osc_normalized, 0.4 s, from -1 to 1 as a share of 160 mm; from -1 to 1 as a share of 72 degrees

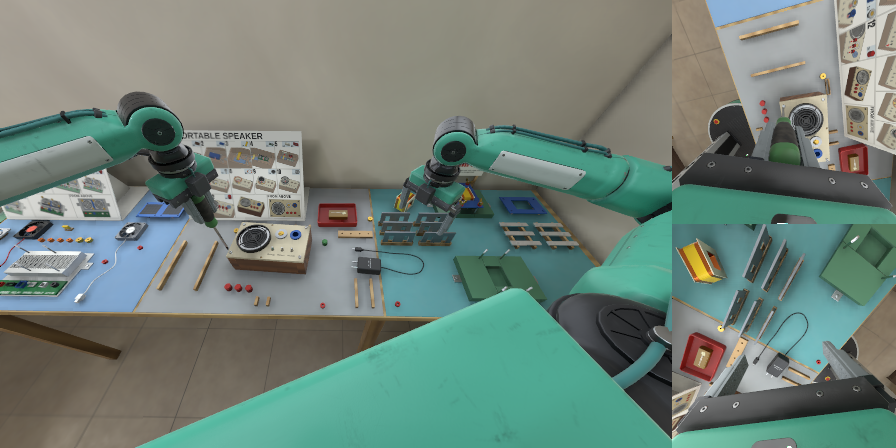R 425 -373 185, 0 0 -100, -94 -34 0, 110. L 566 131 240, 3 4 -100, 72 -70 -1, 29. Base. Head -20 49. Camera 129 -28 609, 62 -23 -75, -34 -94 0

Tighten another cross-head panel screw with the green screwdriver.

[0.000, 0.000, 0.000, 0.000, 0.000, 0.000, -1.00, 0.003, 0.003, -0.001, -0.005, 0.003, 0.023, 1.00, 0.000, 0.000, 0.000, 0.000, 0.000]
